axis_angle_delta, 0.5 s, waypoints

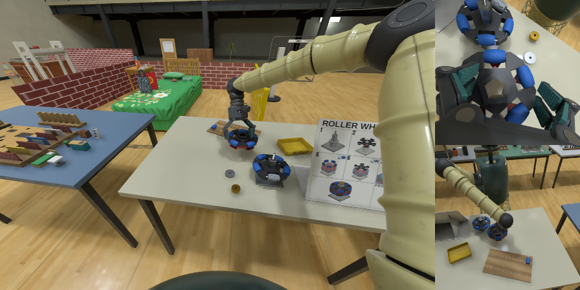R 707 -109 109, -50 -8 -86, -16 99 0, 108. Base. Camera 138 -1 492, 80 -1 -60, -1 -100 0

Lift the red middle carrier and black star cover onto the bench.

position: 1.9 1.4 -7.7; rotation: 0.00 -1.00 -0.08 0.6; gripper: 8.8
base: 0.0 0.0 0.0
